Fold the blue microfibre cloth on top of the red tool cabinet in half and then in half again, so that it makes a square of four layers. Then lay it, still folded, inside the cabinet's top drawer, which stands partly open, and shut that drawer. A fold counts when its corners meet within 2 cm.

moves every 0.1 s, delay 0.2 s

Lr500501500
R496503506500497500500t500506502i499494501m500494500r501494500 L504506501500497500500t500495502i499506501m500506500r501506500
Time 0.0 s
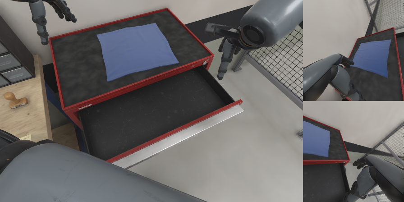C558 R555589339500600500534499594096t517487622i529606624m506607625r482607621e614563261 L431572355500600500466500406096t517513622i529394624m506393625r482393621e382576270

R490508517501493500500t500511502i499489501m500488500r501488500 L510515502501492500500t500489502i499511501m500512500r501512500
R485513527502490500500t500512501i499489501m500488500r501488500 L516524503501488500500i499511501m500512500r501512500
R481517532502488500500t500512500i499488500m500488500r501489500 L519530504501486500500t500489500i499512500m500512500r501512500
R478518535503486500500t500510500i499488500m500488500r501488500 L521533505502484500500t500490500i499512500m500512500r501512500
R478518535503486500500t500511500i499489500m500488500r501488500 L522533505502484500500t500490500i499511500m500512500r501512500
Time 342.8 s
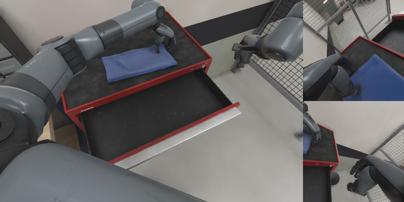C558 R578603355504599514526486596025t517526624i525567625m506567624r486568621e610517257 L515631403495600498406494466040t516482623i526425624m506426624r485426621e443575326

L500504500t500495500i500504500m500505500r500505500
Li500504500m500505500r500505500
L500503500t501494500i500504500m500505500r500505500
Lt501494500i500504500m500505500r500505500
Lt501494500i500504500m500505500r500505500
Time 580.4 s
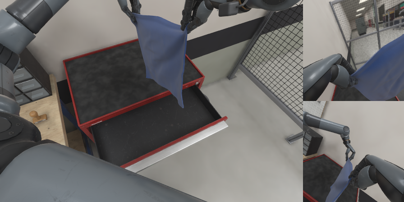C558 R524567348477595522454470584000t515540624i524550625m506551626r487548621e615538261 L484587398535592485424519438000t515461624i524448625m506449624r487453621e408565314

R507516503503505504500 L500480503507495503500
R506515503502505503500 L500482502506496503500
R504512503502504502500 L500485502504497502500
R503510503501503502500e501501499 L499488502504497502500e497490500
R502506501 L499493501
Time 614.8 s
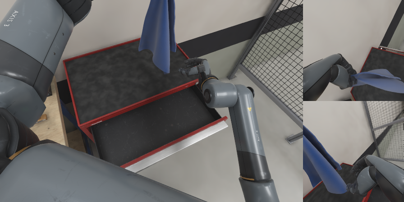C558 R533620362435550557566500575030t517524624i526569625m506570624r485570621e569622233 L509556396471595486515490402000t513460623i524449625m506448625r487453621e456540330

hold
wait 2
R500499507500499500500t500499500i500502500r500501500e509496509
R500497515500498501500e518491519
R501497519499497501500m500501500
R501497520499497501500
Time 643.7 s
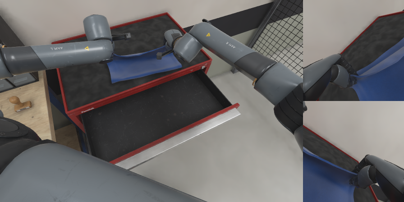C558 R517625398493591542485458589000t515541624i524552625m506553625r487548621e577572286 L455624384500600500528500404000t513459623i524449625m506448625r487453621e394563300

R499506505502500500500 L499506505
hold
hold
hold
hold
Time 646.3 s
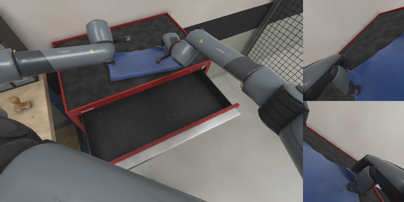C558 R516630402492589546484454587025t517526624i525568625m506567625r486568621e572575287 L454630389500600500528500404044t517484624i526423625m506423625r485423621e396567302

R497500509501500500500 L497501510
R497501511 L497500511
R497500511501500501500 L497500512
R496499511502500501500 L496500512e505499505
R497500510 L497500511
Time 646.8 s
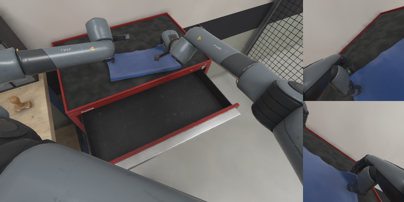C558 R515629406492588547484453587025t517526624i525568625m506567625r486568621e566573289 L453630393500600500528500404044t517484624i526423625m506423625r485423621e397568303

R497499509501500500500 L498499510
R499497507501500500500 L498498507
R499492505 L498493504
R500487501500500500500 L500487502
R501479499498500499500 L504478501
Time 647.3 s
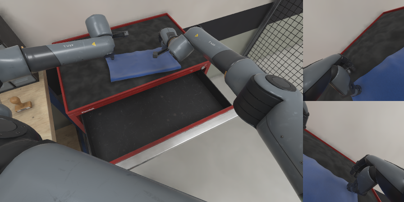C558 R513629411491587548485451586025t517526624i525568625m506567625r486568621e556571291 L451631398500600500528500404044t517484624i526423625m506423625r485423621e399569305

R507475495495500499500 L511475500500504500500
R518477484494500499500e543494496 L524481498499513500500
R530483474493501499500 L536487497499521500500
R538487469493501499500 L543492496499526501500
R540489467493501499500 L546494495499528501500
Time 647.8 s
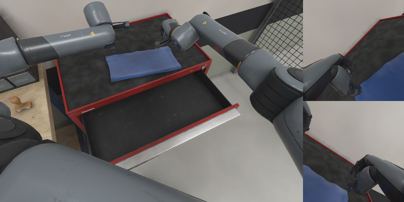C558 R517618408493590544484456588025t517526624i525568625m506567625r486568621e568567291 L456621399500600500519500402044t517484624i526423625m506423625r485423621e400566307

R540491467493501499500 L545496495499529500500e512499511
R538490467493500500500 L544496496499529500500
R539490467493500500500 L543495496499528500500
R540490467493501499500 L545495495499529500500
R540490467493501499500 L545496495499529500500
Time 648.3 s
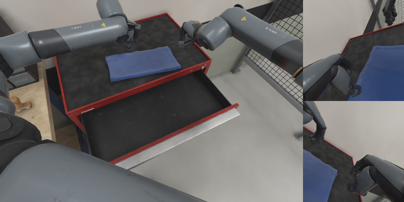C558 R537612391495594534485466593025t517526624i525568625m506567625r486568621e595562281 L480618397498600498468498405044t517484624i526423625m506423625r485423621e406566312

R540491467493502500500 L543497497499528500500
R541492468493507500500 L541500499499526500500
R540493469494512500500e522491472 L537504502499524500500
R539495471495516500500 L530509505499522500500
R537498474495518500500 L525511507500519500500
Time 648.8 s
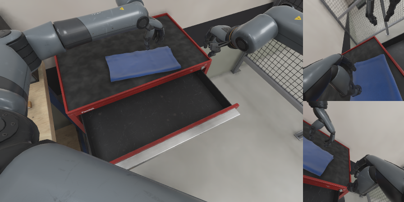C558 R559607373498597523490477597025t517526624i525568625m506567625r486568621e612555266 L504616395496600497424495435044t517484624i526423625m506423625r485423621e420567321

R533499478496517500500 L521510506500516500500
R528499481497515500500 L518509505500514500500
R523499485497513500500 L515507505500511500500
R517499489498510500500 L511505503500508500500
R508499494 L506502501
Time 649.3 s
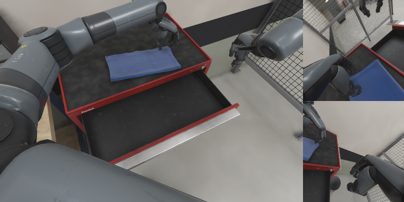C558 R578605360503599516520484597025t517526624i525568625m506567625r486568621e620551253 L517621398495600498407495465044t517484624i526423625m506423625r485423621e437569326

hold
L499500500
hold
R500500500
hold
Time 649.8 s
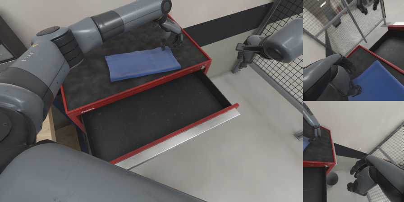C558 R582605357504599514528485595025t517526624i525568625m506567625r486568621e621550251 L521623399495600498404495472044t517484624i526423625m506423625r485423621e442569327

L501505501
L501511501
L501514500
L501515501
L501515500
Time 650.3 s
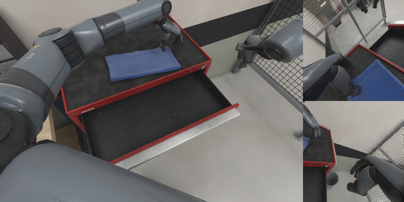C558 R582605357504599514528485595025t517526624i525568625m506567625r486568621e621550251 L521625399495600498404495471044t517484624i526423625m506423625r485423621e443570327

L501514500
L500510500
L500505500
L500503500
hold
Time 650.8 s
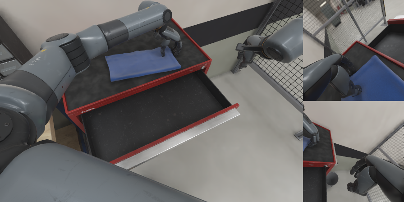C558 R582605357504599514528485595025t517526624i525568625m506567625r486568621e621550251 L521633399495600498404495471044t517484624i526423625m506423625r485423621e445573326

L500503500500501500500
hold
hold
Lt499498500i500501500m500502500r500502500
Lt499495500i500505500m500505500r500505500
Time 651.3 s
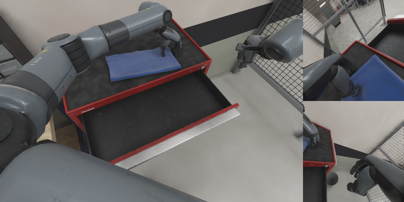C558 R582605357504599514528485595025t517526624i525568625m506567625r486568621e621550252 L521633400495600498404495472044t517484624i526423625m506423625r485423621e446573327

hold
Lt500495500m500505500r500505500
Lt500495500i500505500m500505500r500505500
L500502500500500500500m500505500r500505500
Lt500495500i500505500m500505500r500505500
Lt500494500i500505500m500505500r500505500
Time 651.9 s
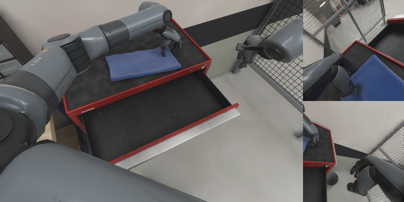C558 R582605357504599514528485595025t517526624i525568625m506567625r486568621e621550252 L521633400495600498404494472036t516481624i526428625m506430625r485429621e446573327

Lt500494500i500505500m500505500r500505500
Lt500493500i500505500m500505500r500505500
Lt501493500i500505500m500505500r500505500
Lt501492500i500505500m500505500r500505500
Lt501492499i500505500m500505500r500505500
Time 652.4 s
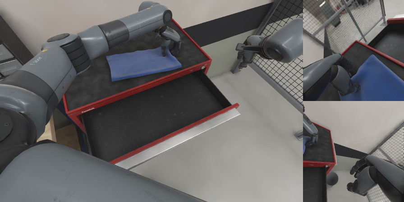C558 R582605357504599514528485595025t517526624i525568625m506567625r486568621e621550252 L521633400494600498404494472024t516477624i525436625m506437625r486437621e446573327

Lt501491499i500505500m500506500r500505500
Lt500496499i499505500m500506500r500505500
Li499506500m500506500r500505500
Li499506499m500507499r501506500
Li499507499m500507499r501506500
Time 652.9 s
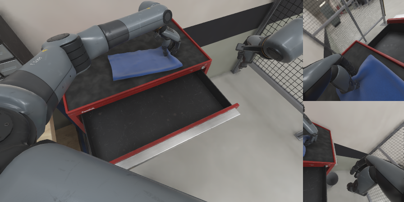C558 R582605357504599514528485595025t517526624i525568625m506567625r486568621e621550252 L521633400494600498404494472011t516471624i524443625m506445625r487444621e446573327

L500502500i499506499r500505500
Lm500502498
Lt501489498i500504498m500504498
L499503499t502483496i499507497m500506497
Lt502478494i499509496m500508497
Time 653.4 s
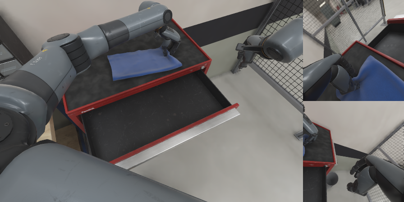C558 R582605357504599514528485595025t517526624i525568625m506567625r486568621e621550251 L521633400495600498404494472008t516473624i524449625m506450626r487452621e446573327

hold
hold
hold
L499495500
L498490500i499510496
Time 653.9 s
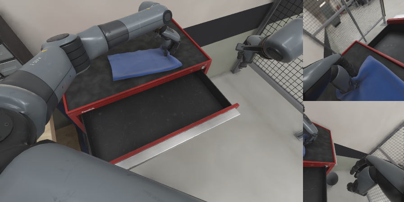C558 R582605357504599514528485595025t517526624i525568625m506567625r486568621e621550252 L521633400495600498404494472005t516471624i524449625m506450626r487452621e446573327

L497485500m500508496
L496482499
L497482499
L497485499
L499491499
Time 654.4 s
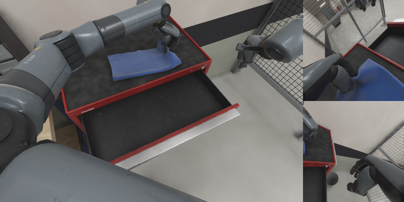C558 R582605357504599514528485595025t517526624i525568625m506567625r486568621e621550251 L520626399495600498404495472005t516471624i524449625m506450626r487452621e443571327

hold
hold
hold
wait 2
L493491498
L486481496
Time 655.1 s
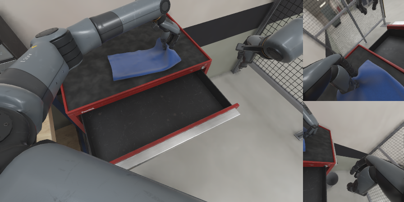C558 R582605357504599514528485595025t517526624i525568625m506567625r486568621e621550251 L519623399495600498404494472005t516471624i524449625m506450626r487452621e441570327

L480474495500500499500
L476471494
L470476494500500499500
L466483494500500499500e468490491
L462490495
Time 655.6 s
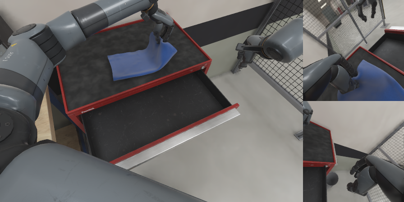C558 R582605357504599514528485595025t517526624i525568625m506567625r486568621e621550251 L510611396496600499404496472005t516471624i524449625m506450626r487452621e432567326

L460495495500500499500
L460500494
L461504494499500499500
L464511493
L466518492500500499500
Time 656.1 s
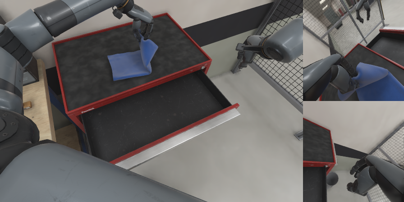C558 R582605357504599514528485595025t517526624i525568625m506567625r486568621e621550251 L489608393498600500404498472005t516471624i524449625m506450626r487452621e414563319

L469523491
L472525491500501499500
L476525493
L481524495
L486520496e494501494
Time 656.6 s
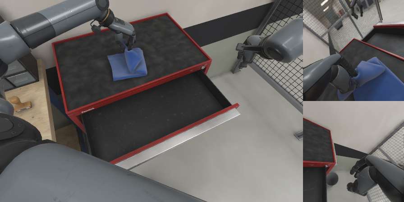C558 R582605357504599514528485595025t517526624i525568625m506567625r486568621e621550251 L472619389500600500404500473005t516471624i524449625m506450626r487452621e403564310

L490516497
L495508498
hold
L500500500
hold
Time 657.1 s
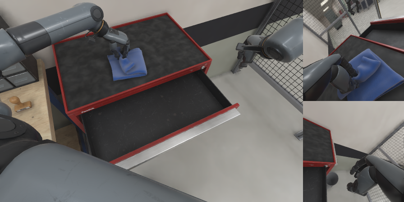C558 R582605357504599514528485595025t517526624i525568625m506567625r486568621e621550251 L466627387500600500404500473005t516471624i524449625m506450626r487452621e400566307

L501499500
L505492501
L509485502
L513480502
L515478502
L517478502500500499500
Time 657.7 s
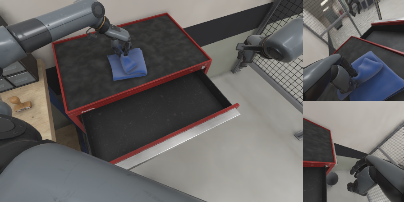C558 R582605357504599514528485595025t517526624i525568625m506567625r486568621e621550251 L469623388499600500404499473005t516471624i524449625m506450626r487452621e401565308

L519479502
L519482501
L518484501
L516487500
L511491500
